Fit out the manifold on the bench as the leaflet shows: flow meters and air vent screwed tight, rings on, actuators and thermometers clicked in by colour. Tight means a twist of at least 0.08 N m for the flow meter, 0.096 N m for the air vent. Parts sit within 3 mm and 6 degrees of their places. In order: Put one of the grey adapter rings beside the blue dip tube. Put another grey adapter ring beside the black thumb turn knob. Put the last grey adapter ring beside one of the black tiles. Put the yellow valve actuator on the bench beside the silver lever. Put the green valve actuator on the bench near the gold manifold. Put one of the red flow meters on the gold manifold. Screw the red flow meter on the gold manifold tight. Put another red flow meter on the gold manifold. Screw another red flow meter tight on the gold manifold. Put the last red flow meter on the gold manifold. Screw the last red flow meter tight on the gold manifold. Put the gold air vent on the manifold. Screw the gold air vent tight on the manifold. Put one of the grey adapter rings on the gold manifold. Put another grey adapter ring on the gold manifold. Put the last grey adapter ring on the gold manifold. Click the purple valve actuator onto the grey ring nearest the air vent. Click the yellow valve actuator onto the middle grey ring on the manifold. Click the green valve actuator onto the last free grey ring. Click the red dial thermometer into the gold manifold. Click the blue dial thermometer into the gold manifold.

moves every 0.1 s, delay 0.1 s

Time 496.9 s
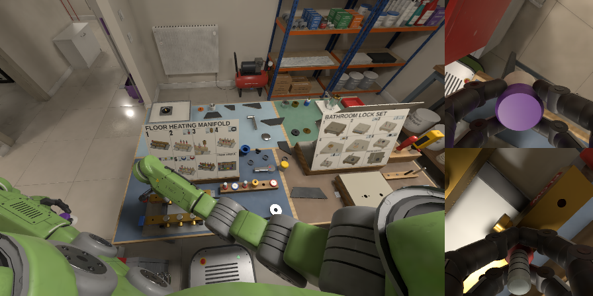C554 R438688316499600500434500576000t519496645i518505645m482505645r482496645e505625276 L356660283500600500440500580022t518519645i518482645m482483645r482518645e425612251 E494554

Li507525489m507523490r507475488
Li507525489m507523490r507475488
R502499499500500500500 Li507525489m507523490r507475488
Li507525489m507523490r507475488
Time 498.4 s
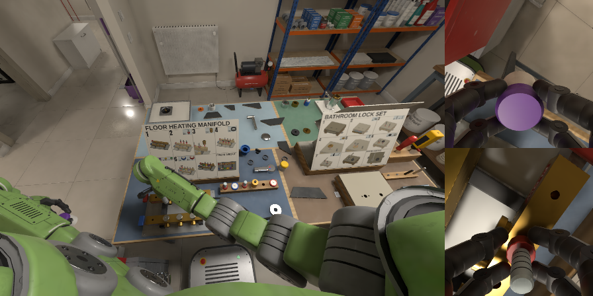C554 R438688316500600500438500578019t518483647i518518646m482517646r482484646e505625276 L356660283500600500440500580022t518519645i518482645m482483645r482518645e425612251 E494554

R500499499500475500500i500499500 Li507525489m507523490r507475488
R501499499500453500500m500499500 Li507525489m507523490r507475488
R501499499500441501500i500498499 Li507525489m507523490r507475488
R502500499500439500500 Li507525489m507523490r507475488
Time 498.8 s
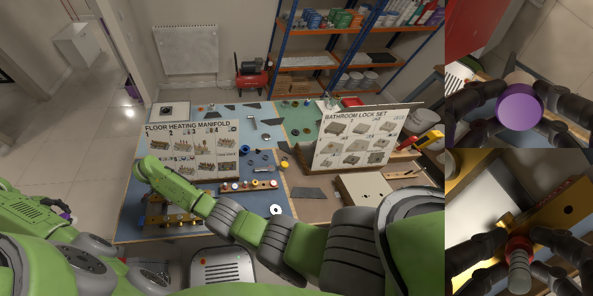C554 R438688316500600500406500535019t518483647i518518647m482517647r482483646e505624276 L356660283500600500440500580022t518519645i518482645m482483645r482518645e425612251 E494554

R501499499500438500500i500499500 Li507525489m507523490r507475488
R501499499500438500500 Li507525489m507523490r507475488
R501499499500438500500 Li507525489m507523490r507475488
R501499499500438500500 Li507525489m507523490r507475488
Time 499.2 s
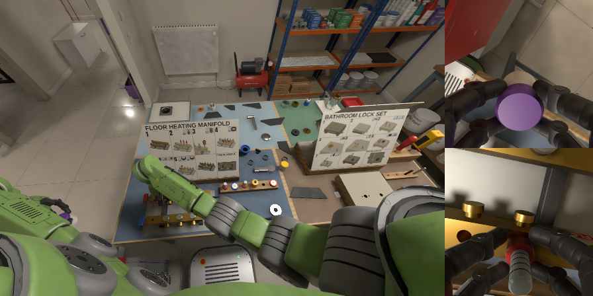C554 R438688316500600499414500450018t518483647i518517647m482517646r482483646e504623276 L356660283500600500440500580022t518519645i518482645m482483645r482518645e425612251 E494554

R501499499500438500500 Li507525489m507523490r507475488
R501499499500438500500 Li507525489m507523490r507475488
R502499499500439500500 Li507525489m507523490r507475488
R501498499500439501500 Li507525489m507523490r507475488
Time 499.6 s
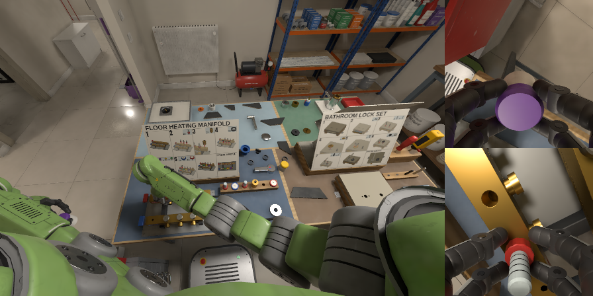C554 R438688316501600499484500401018t518483647i518517647m482517646r482483646e504621277 L356660283500600500440500580022t518519645i518482645m482483645r482518645e425612251 E494554

R501499499500438500500 Li507525489m507523490r507475488
R501499499501438500500 Li507525489m507523490r507475488
R501499499501439500500 Li507525489m507523490r507475488
R502499499500439500500 Li507525489m507523490r507475488
